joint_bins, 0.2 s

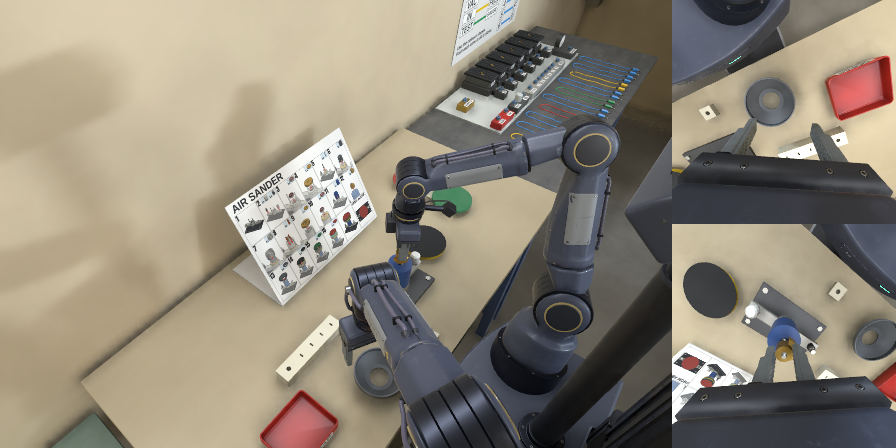R joints -15 18 11 101 -23 72 -4, 405 -116 173, 0 -1 -100, -63 78 0, 24. L joints -19 6 8 119 -20 66 9, 320 132 150, 0 0 -100, 48 88 0, 77. Torso joints 480. Base. Camera 89 508 969, 44 -54 -72, -77 -63 -1

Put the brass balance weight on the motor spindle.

129 129 128 130 127 125 128 28 128 128 128 128 128 128 128 179 128 128 128 128
